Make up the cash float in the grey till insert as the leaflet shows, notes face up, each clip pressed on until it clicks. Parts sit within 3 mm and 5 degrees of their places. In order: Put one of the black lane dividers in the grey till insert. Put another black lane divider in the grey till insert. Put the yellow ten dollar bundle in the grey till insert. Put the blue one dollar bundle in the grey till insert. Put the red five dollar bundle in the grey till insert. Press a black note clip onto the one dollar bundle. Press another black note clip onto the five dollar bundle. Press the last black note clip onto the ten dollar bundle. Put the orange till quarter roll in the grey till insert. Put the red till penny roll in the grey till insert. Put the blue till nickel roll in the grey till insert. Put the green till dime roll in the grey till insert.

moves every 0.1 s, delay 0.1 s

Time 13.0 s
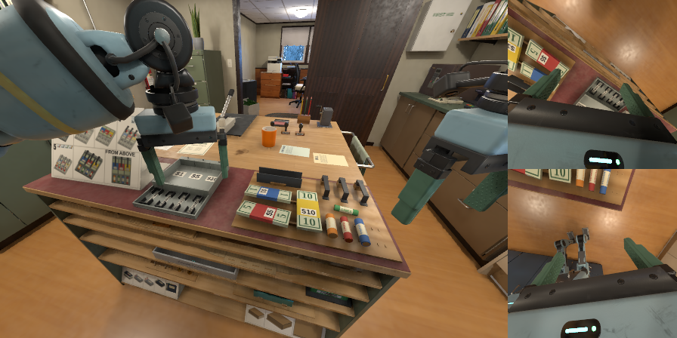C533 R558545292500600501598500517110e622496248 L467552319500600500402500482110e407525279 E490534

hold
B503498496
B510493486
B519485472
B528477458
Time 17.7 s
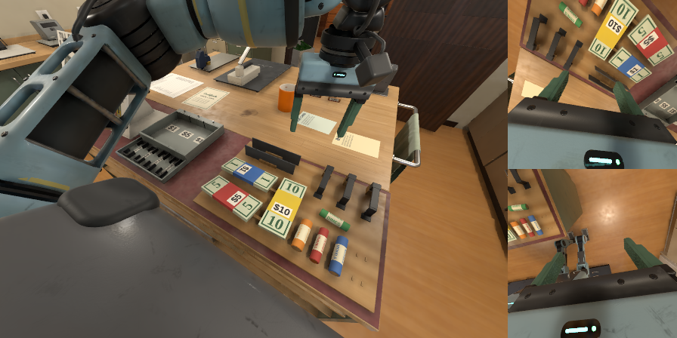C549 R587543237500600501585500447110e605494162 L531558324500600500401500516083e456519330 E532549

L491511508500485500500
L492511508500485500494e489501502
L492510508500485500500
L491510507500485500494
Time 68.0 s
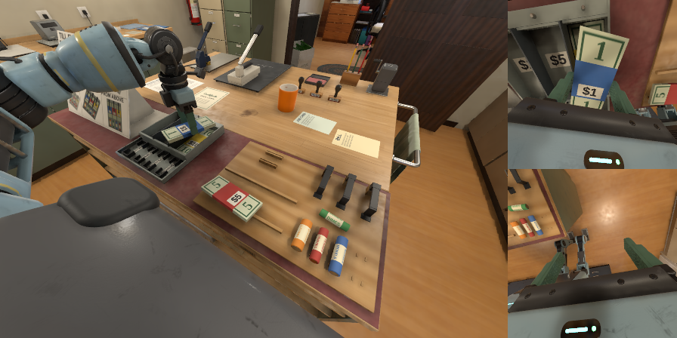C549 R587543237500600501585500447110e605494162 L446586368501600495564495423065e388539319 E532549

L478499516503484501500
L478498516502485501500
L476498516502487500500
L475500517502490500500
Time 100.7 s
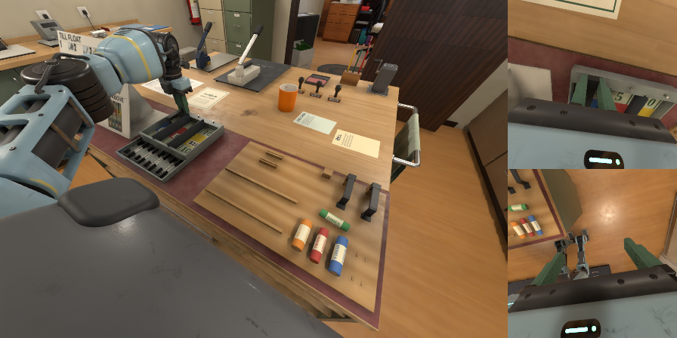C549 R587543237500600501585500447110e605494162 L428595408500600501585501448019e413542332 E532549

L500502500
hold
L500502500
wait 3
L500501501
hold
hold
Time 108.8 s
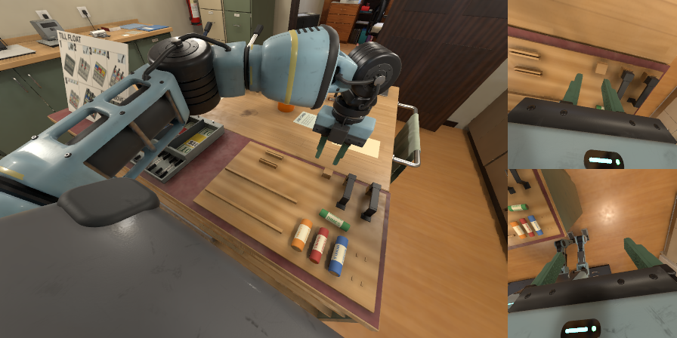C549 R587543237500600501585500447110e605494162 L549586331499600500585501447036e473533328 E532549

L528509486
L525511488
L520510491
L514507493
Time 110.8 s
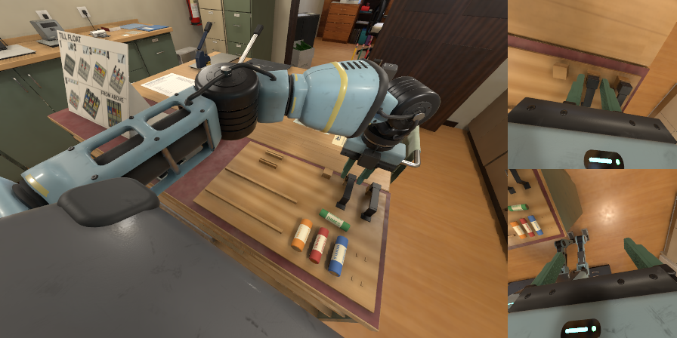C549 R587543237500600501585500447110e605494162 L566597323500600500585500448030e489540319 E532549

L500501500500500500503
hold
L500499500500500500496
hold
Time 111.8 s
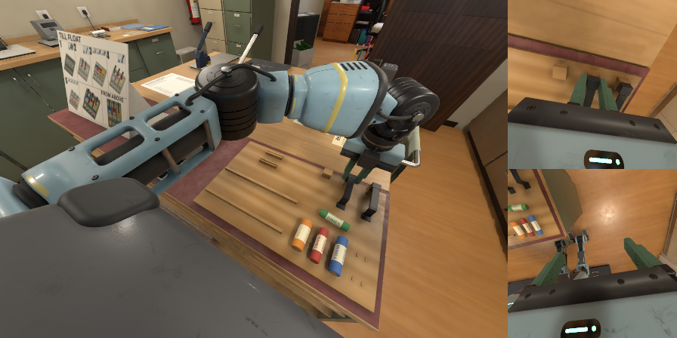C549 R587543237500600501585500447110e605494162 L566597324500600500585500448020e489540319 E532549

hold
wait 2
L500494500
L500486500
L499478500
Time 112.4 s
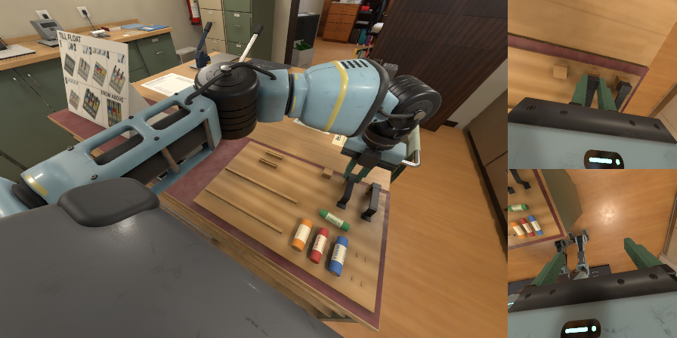C549 R587543237500600501585500447110e605494162 L566596323500600500585500448019e489539319 E532549

L497474502
L490478507
L481486512e481489511
L473492516
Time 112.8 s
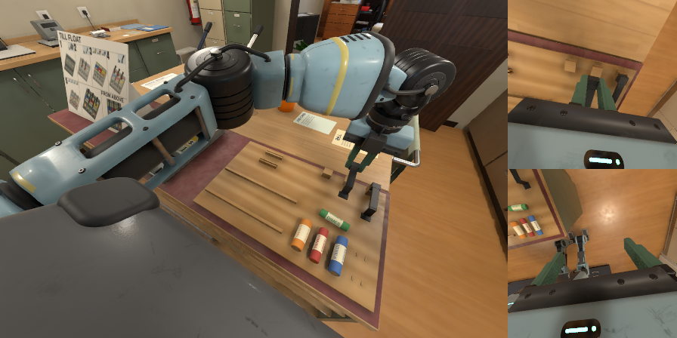C549 R587543237500600501585500447110e605494162 L563586326500600500585500448019e487535320 E532549

L469495518
L468498518
L470496518
L470496518
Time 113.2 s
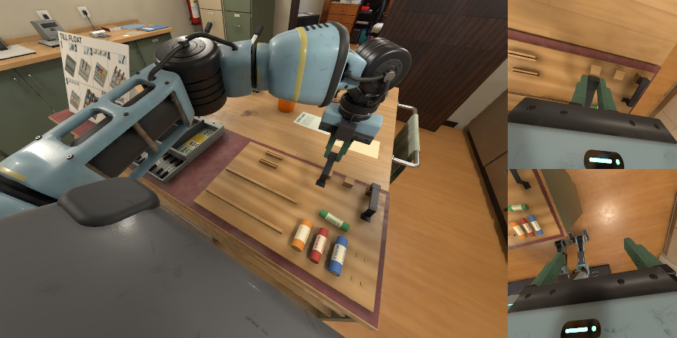C549 R589539232500600501585500447110e608488157 L553579328500600500585500448019e477527322 E532549

L469496518
L469497518
L470498519
L470499519
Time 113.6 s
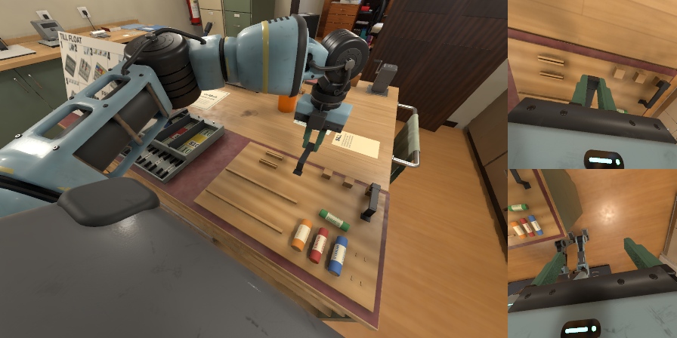C549 R589538232500600501585500447110e608488157 L540578336500600500585500447019e464527327 E532549

L470500519
L469501519
L470501519e473500504
L470501519
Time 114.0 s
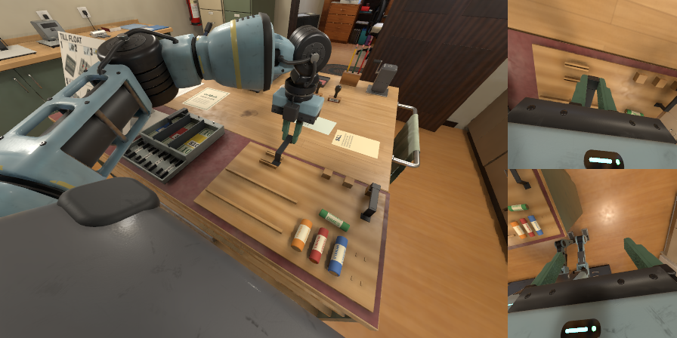C549 R589538232500600501585500447110e608488157 L526578344500600500585500447019e452528330 E532549

L470500519
L469500519
L469500519
L470500519
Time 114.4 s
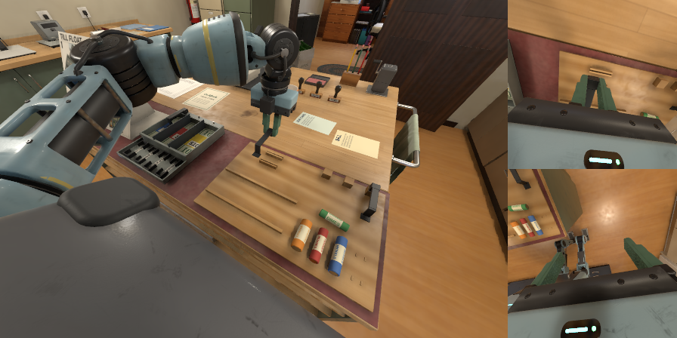C549 R589539232500600501585500447110e608488157 L513578353500600500585500447019e441528331 E532549

L470500520
L469500520
L469500519
Re500501500 L470500518e480499497
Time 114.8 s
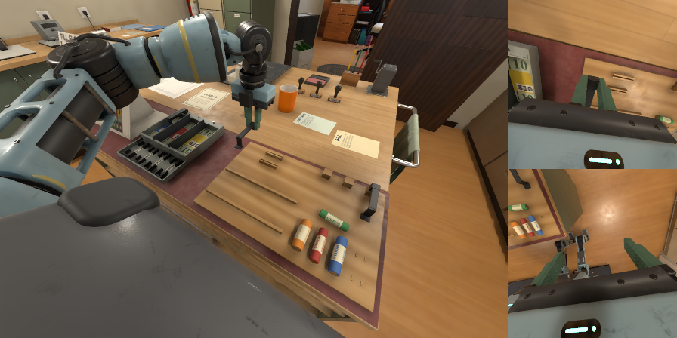C549 R589539232500600501585500447110e608488157 L500578361500600500585500447019e431530330 E532549

L470500519
L470499519
L470499520
L470500520
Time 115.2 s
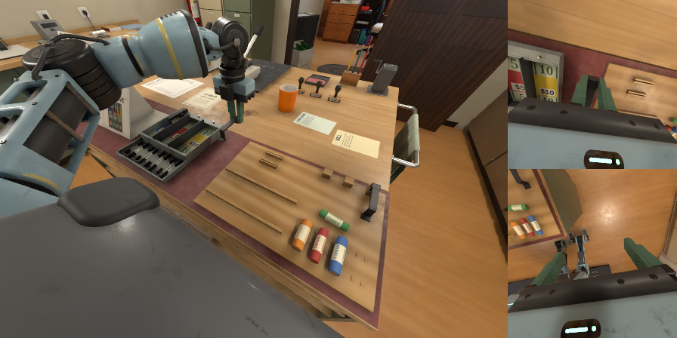C549 R589538231500600501585500447110e608488157 L487578369500600500585500447019e422530329 E532549

L469500520
L469500519
L470500519
L470501519
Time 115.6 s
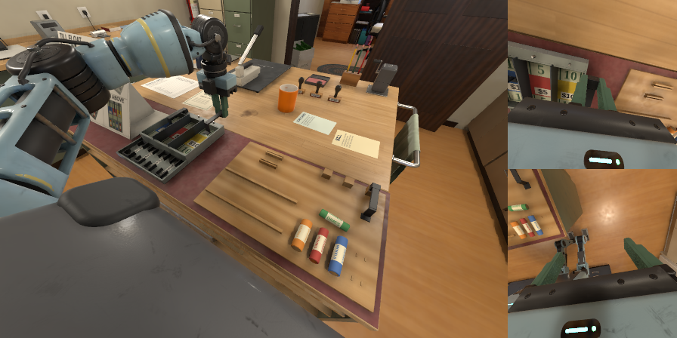C549 R589538231500600501585500447110e608488157 L473578378500600500585500447019e416531327 E532549

L470501518
L470500518
L469499519
Re500501500 L470501519e497498499
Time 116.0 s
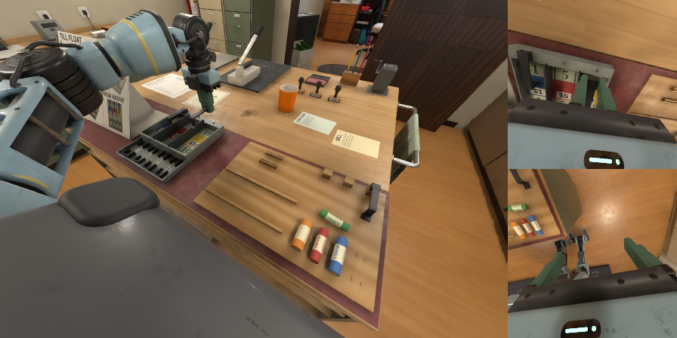C549 R589538231500600501585500447110e608488157 L460578386500600500585500447019e413532326 E532549

L472504517
L478511513
L485518510
L491521506
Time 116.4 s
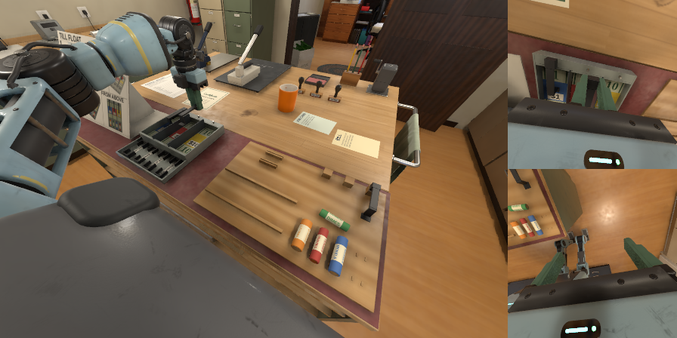C549 R587543237500600501585500447110e605494162 L446586397500600500585500448019e408538330 E532549

L496517503
L499510501
L500503500
hold
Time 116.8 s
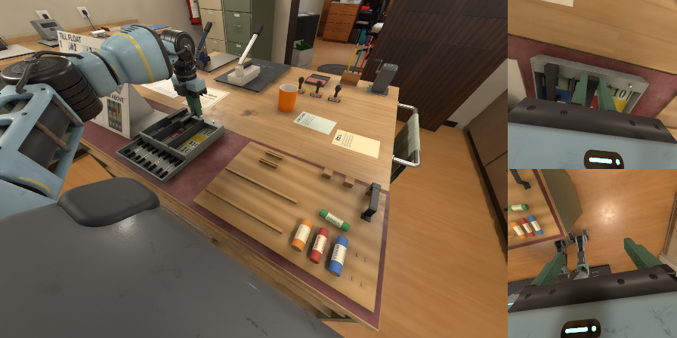C549 R587543237500600501585500447110e605494162 L444592398500600500585500448019e408540330 E532549

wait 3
L501500501
hold
L502501501
hold
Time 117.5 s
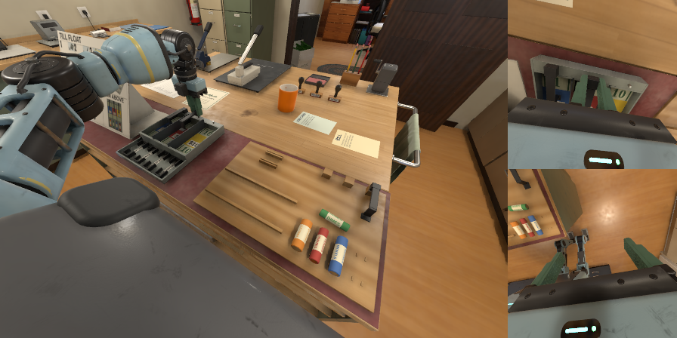C549 R587543237500600501585500447110e605494162 L444592399500600500585500448019e408540331 E532549

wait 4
L500501499
hold
L500501500
hold
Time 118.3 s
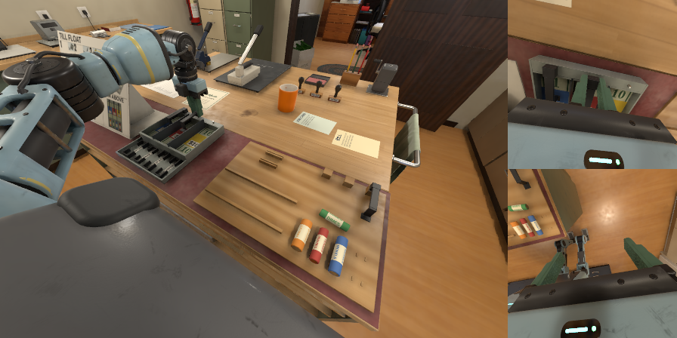C549 R587543237500600501585500447110e605494162 L445593399500600500585500448019e408541331 E532549

L500501500
L500501500
L500502500
hold
hold
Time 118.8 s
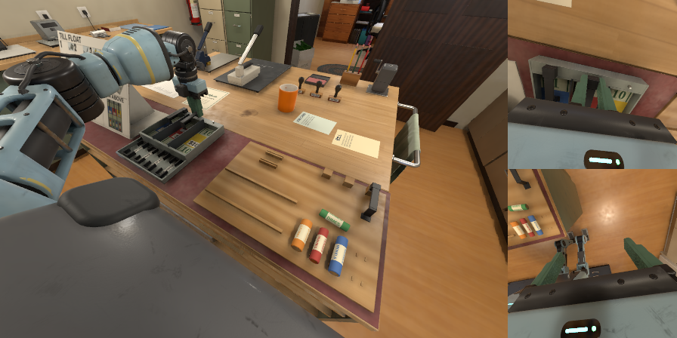C549 R587543237500600501585500447110e605494162 L445593399500600500585500448019e408541331 E532549

L500501500
hold
L500502500
hold
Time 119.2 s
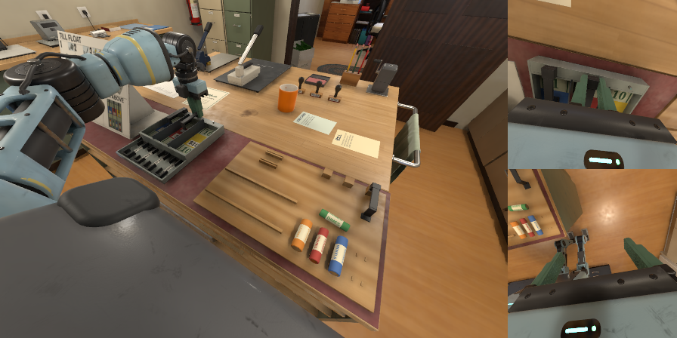C549 R587543237500600501585500447110e605494162 L445594399500600500585500448019e408541331 E532549

L500501500
L500501500
hold
L500501500
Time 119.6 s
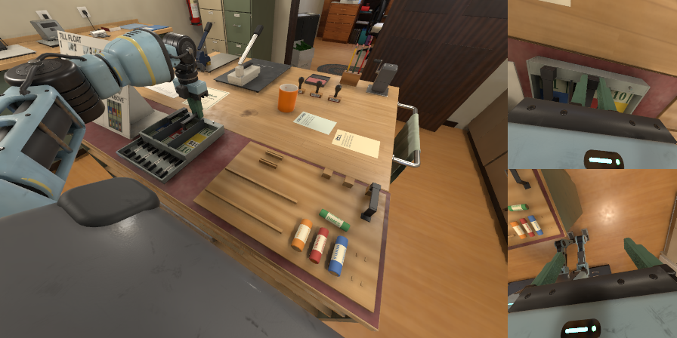C549 R587543237500600501585500447110e605494162 L445595399500600500585500448019e408541331 E532549

L500501500
hold
L500501500
hold
L500501500
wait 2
L500502500
hold
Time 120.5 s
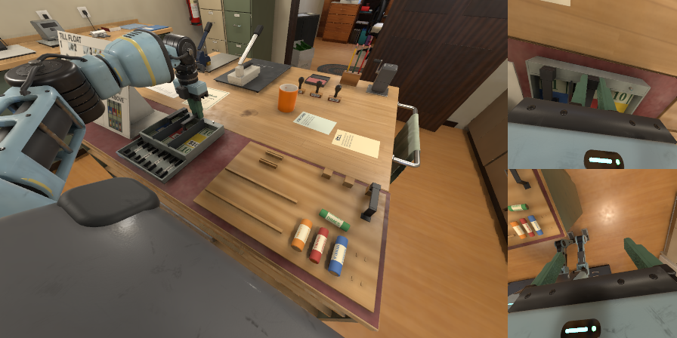C549 R589538231500600501585500447110e607488157 L448590394500600500585500447019e411536326 E532549

hold
hold
hold
L500500500
hold
L500499500
hold
L500498500
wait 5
L500500500
hold
hold
hold
L500500500500500500515
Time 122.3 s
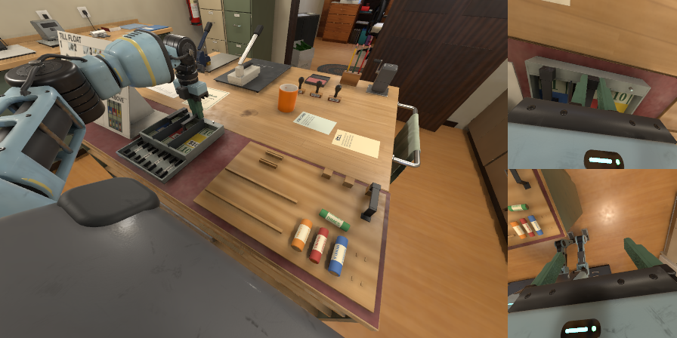C549 R587543237500600501585500447110e605494162 L445595399500600500585500448019e408542331 E532549

L500500500500500500513
hold
hold
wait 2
L500493500
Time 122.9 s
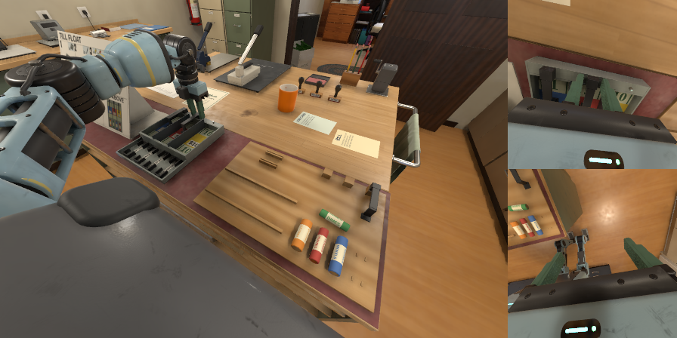C549 R587543237500600501585500447110e605494162 L445595399500600500585500448032e408541331 E532549

L500485500
L503479498
L507479495
L515484490
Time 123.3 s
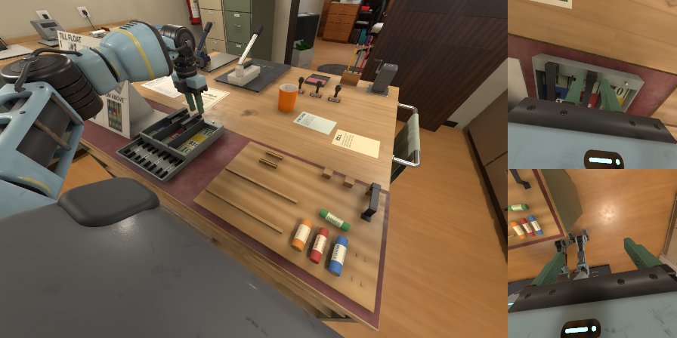C549 R587543237500600501585500447110e605494162 L446588398500600500585500448032e409540331 E532549

L522492485
L527497482
L529499481
L530500480
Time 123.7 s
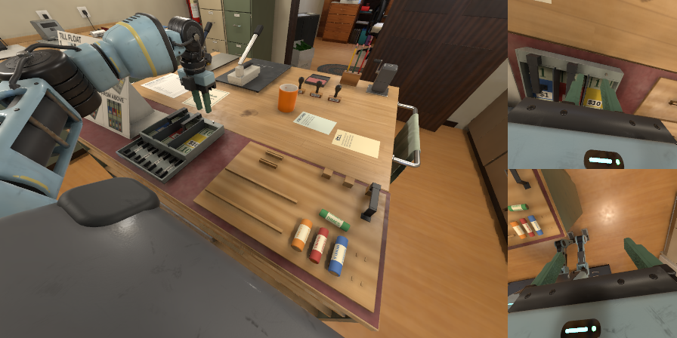C549 R587543237500600501585500447110e605494162 L456585392500600500585500448032e409538330 E532549

L529500479
L529500479
L529500480e508496503
L530500480
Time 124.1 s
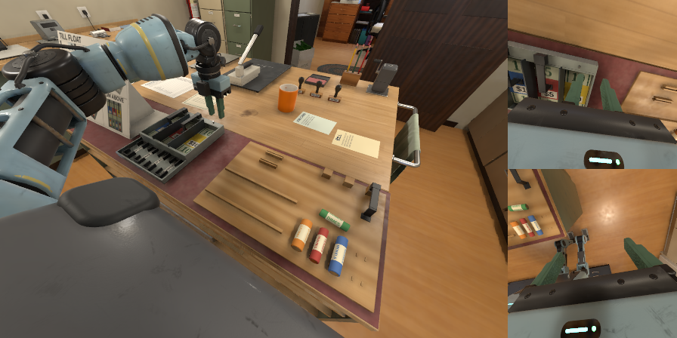C549 R587543237500600501585500447110e605494162 L468585383500600500585500448032e411538331 E532549

L529499480499500499504
L530500480
L530500481500500500497
L530500481
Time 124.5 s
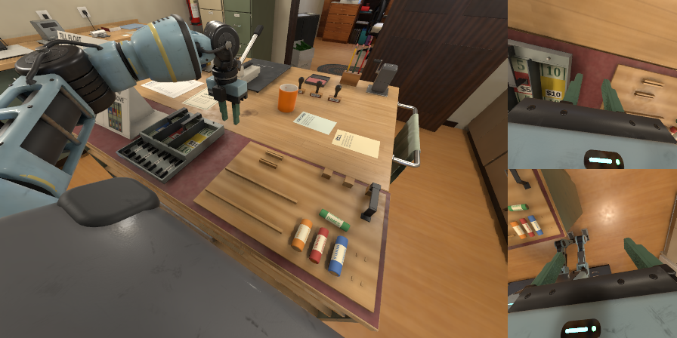C549 R589538231500600501585500447110e608488157 L485580369500600500585500448036e419532328 E532549

L530500480
L529500480
L529500480e518495503
L529500480
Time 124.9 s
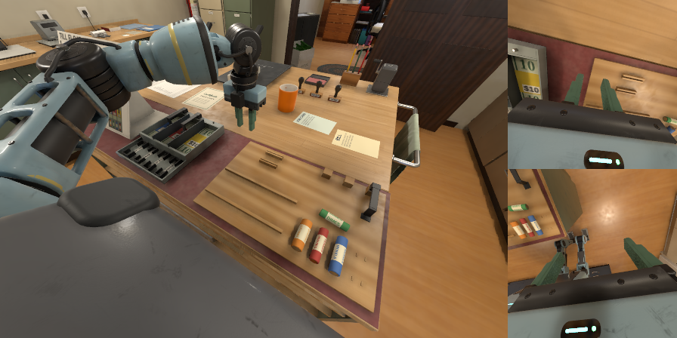C549 R587543237500600501585500447110e605494162 L494585365500600500585500448033e423536334 E532549

L529500480
L530500480
L530500481
L530500482
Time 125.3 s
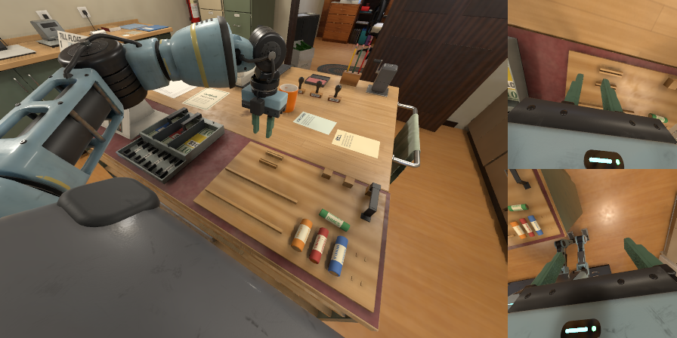C549 R589538231500600501585500447110e608488157 L510580352500600500585500447033e435530331 E532549

L530500482500500500504
L531501482
L532501481500500500497e528496498
L531501482
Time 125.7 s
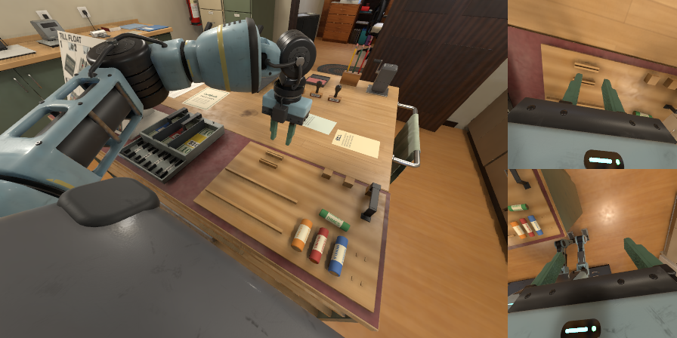C549 R589538231500600501585500447110e608488157 L524580344500600500585500448037e446529331 E532549

L531500482
L531500482
L531501482
L531501482
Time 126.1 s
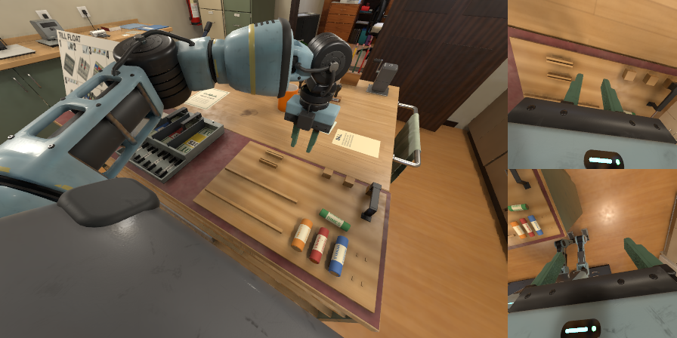C549 R587543237500600501585500447110e605494162 L534585341500600500585500448035e456533333 E532549

L531500481
L530500481
L531501481500500499500
L531501481
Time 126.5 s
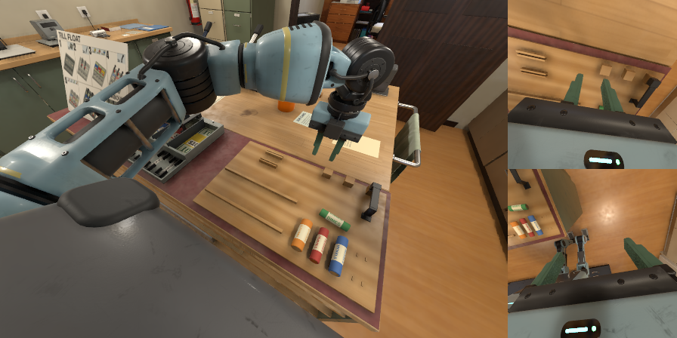C549 R587543237500600501585500447110e605494162 L547585333500600500585500448035e469533329 E532549

L531501481500500500504
L530501482
L530501482500500500497
L531502482
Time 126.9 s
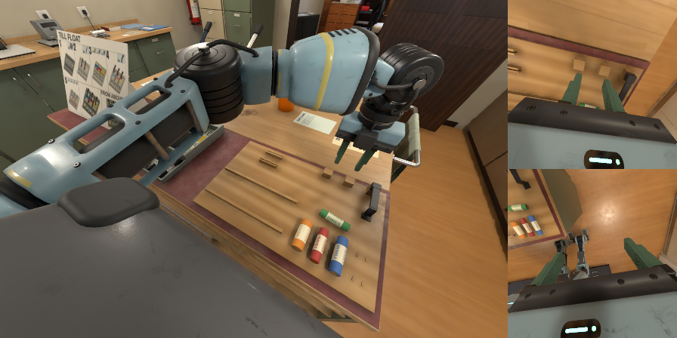C549 R587543237500600501585500447110e605494162 L561586325499600500586500448038e482534323 E532549

L531504483
L529507486
L526509489
L520509491
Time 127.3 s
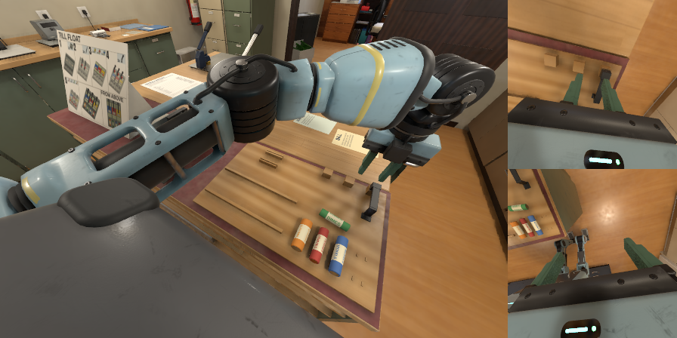C549 R587543237500600501585500447110e605494162 L574588318499600499586500448036e496536313 E532549

L514508493
L507505497
hold
hold
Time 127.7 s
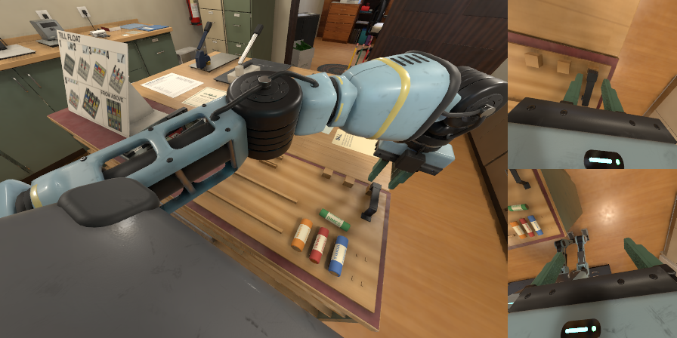C549 R587543237500600501585500447110e605494162 L579591316500600500586500448036e503538306 E532549

hold
hold
L501501500
L501503500500500499503
L500506500
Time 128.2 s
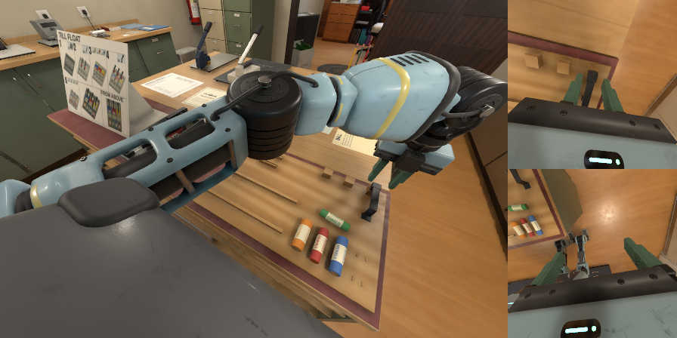C549 R587543237500600501585500447110e605494162 L579591316500600500586500448036e503538306 E532549

L499508500500500500493
L499508499
L500508499
L500508500
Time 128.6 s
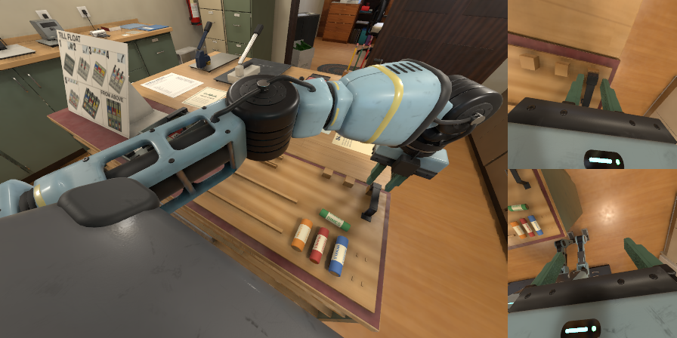C549 R587543237500600501585500447110e605494162 L579594315500600500585500448032e502540306 E532549

L500508500
L500506500
L500504501500500500503
hold
